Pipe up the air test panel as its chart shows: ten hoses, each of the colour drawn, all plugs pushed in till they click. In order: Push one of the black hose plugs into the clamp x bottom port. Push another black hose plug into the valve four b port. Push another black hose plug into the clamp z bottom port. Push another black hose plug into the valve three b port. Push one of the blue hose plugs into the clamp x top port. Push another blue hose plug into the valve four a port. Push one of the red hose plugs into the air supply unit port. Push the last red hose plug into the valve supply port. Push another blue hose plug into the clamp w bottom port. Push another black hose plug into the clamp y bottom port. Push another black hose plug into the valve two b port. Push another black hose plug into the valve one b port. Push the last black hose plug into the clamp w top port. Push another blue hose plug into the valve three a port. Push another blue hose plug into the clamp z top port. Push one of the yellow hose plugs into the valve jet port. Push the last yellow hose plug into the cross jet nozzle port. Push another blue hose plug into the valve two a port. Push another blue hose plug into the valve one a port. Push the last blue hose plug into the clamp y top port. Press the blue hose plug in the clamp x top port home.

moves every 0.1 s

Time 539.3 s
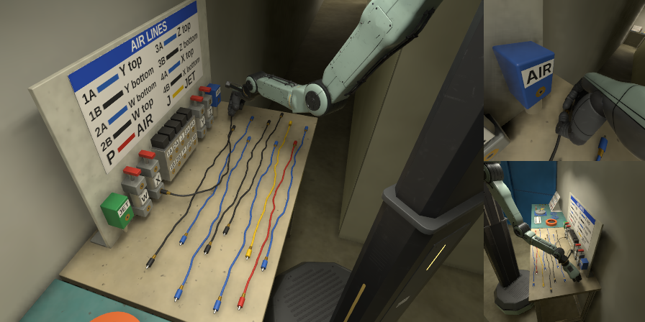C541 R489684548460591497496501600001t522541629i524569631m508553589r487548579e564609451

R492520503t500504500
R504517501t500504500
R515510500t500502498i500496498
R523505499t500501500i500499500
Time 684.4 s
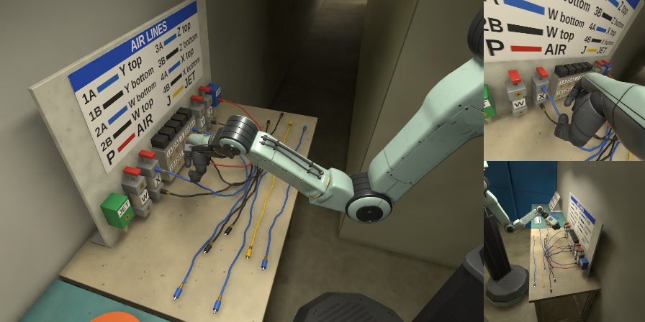C541 R468648410464593492464494593009t522536628i523577631m508552589r486548580e580637378

R501506465497483501500
R500509466497483500500
R499512467497483500500
R499516468497483501500
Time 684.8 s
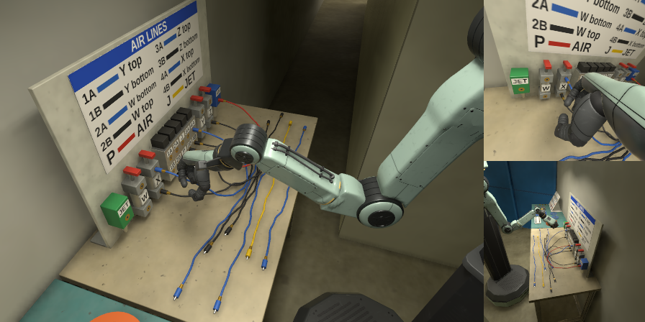C541 R469652394467592480441497580009t522536628i523577631m508552589r486548580e586638376

R499516467497482501500
R501515466497482500500
R501514466497483500500
R500515466497483500500
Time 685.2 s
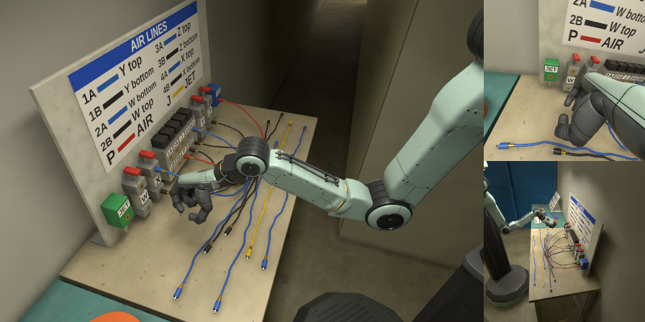C541 R469658378474591468421499562009t522536628i523577631m508552589r486548580e590639375

R499517466497483499500
R499518465497483499500
R500524467497483499500
R502530470498485499500
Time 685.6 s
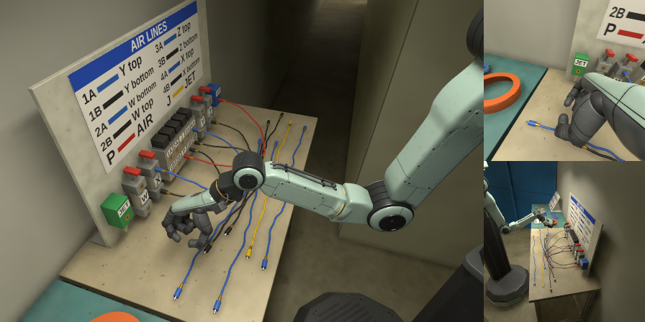C541 R470667362485590460408502539009t522536628i523577631m508552589r486548580e590640374

R501531481498490500500
R499529492499495500500
R499518498
R499506500
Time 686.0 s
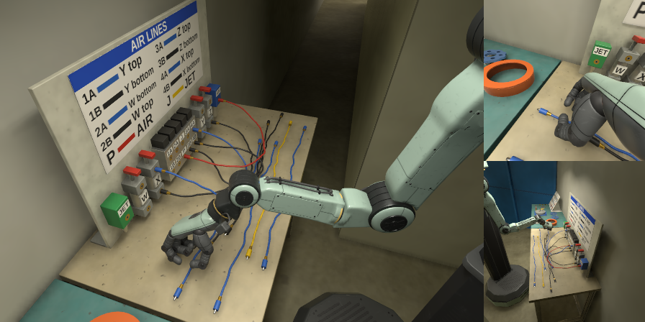C541 R470678357490590458404503529009t522536628i523577631m508552589r486548580e591640374

hold
hold
hold
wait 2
R496504489500501500500
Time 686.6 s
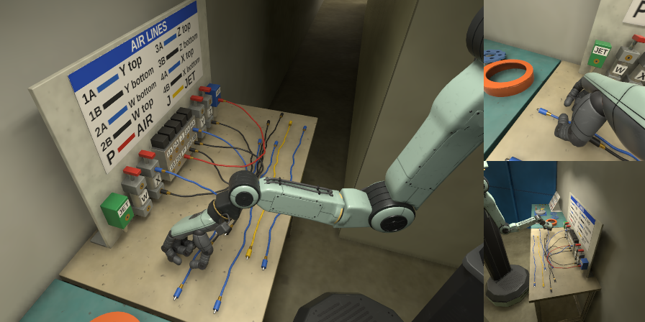C541 R470678357490590457404503530009t522536628i523577631m508552589r486548580e591640374

R492509478499502500500
R489514474499503500500
R489517475500503500500
R493517483
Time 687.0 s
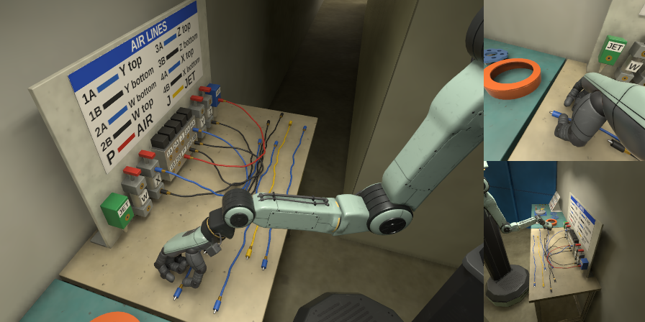C541 R466684346488590457406504533009t522536628i523577631m508552589r486548580e587639372

R498516493
R501513498
R502509500500501500500
hold
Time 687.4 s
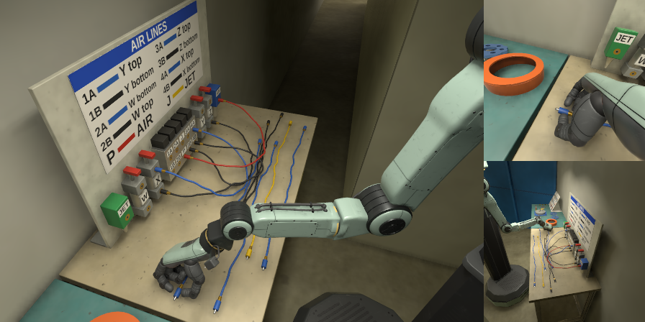C541 R465690344488590457406503534009t522536628i523577631m508552589r486548580e587639371

R501502500
R500502500500500500500
hold
Rt500501500i500499500
R501502500t500504500i500495500
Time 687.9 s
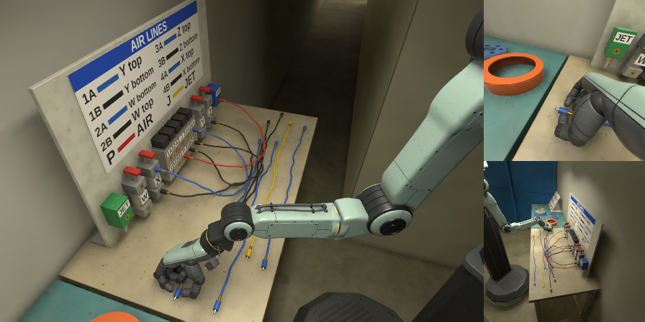C541 R465690344487590457406503534009t522536628i523576630m508552589r486548580e587639371

R501503500
hold
Rt500502500i500496501
Ri500496501
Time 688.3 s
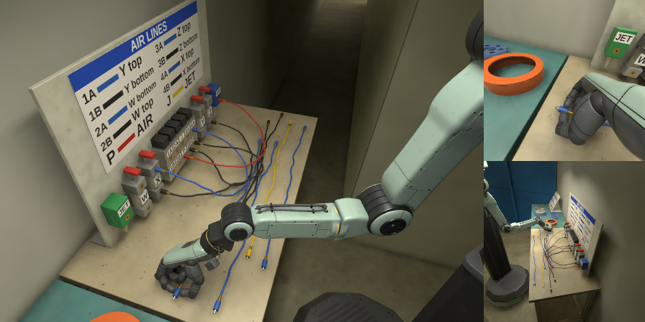C541 R465690344487590457406503534002t522540628i524571630m508552589r486548580e587639371

Ri501496501
R501503499t500502498i500497498r500500499
Rt501511494i502490494m500500497r500500497
Rt502519490i503484489m500500496r500500496
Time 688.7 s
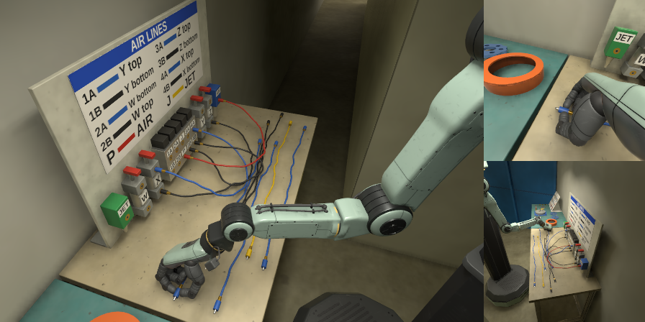C541 R465690344487590457406503534000t522541627i525568629m508552589r486548579e587639371

Rt503520489i504483489
Rt503521489i503481489m500500496r500500497
R500500500m500500496r500500497
R500499500m500500496r500500497
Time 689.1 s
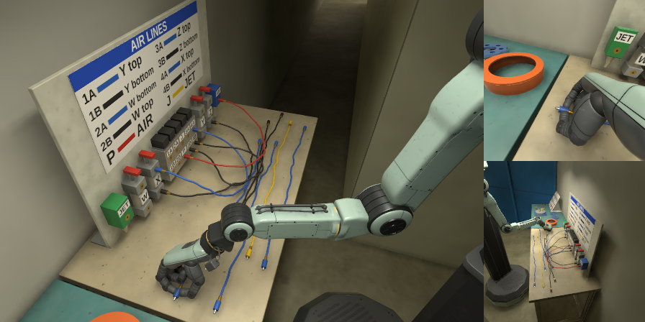C541 R465690344488590457406503534000t522542627i525568629m508552583r486549574e587639371

R500499500m500500496r500501497
R499498500t503517492i503484491m500500496r500501497
Rt502513494i502487493m500500496r500501497
Rt502508496i502491496m500500497r500501497
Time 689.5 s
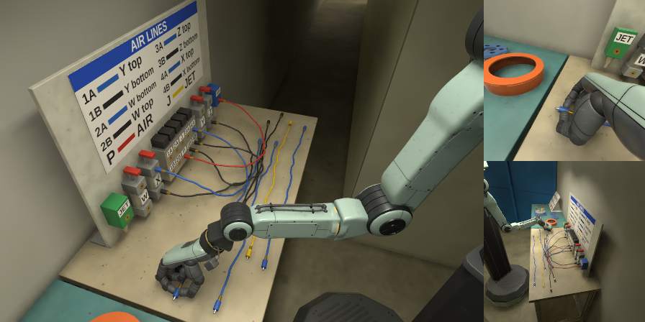C541 R465690344488590457406503534000t522542628i525568630m508552578r486550570e587639371

R500499500m500501497r500501497
Rr500501498
hold
hold
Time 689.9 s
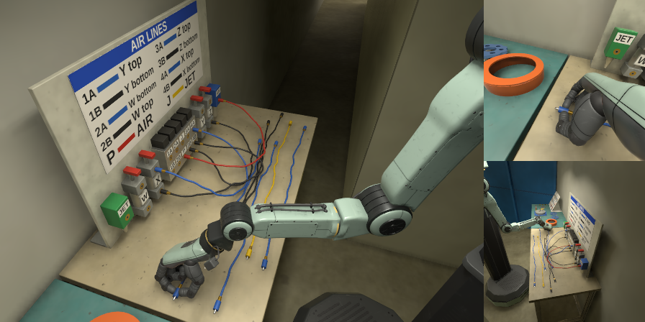C541 R465690344488590457406503534000t523542628i525568630m508553575r486551568e587639371

R500490502
R500480506500502500500
R499477517500507498500
R497479528501511496500t501510496i501490495m500501500r500501500
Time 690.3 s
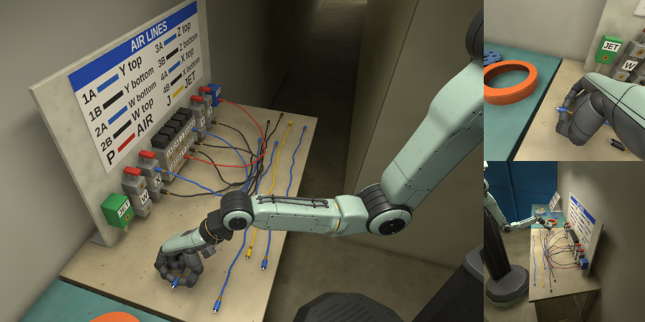C541 R464682349486590459409505541000t523542628i525568630m508553575r486551567e587639371

R495484536501514495500t502512494i502488493
R495491540500516495500t502515493i502486492
R495494536500516495500t502517491i502485490
R497496530501516496500t503519490i503483489
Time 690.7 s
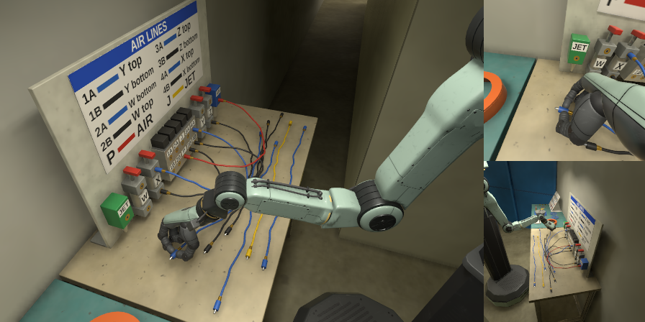C541 R462677366483591462422511561000t523542628i527568630m508554575r486552567e583638373

R499497525501516497500t503521488i503481487
R499497521500516497500
R498497517500517498500
R499498514500517498500
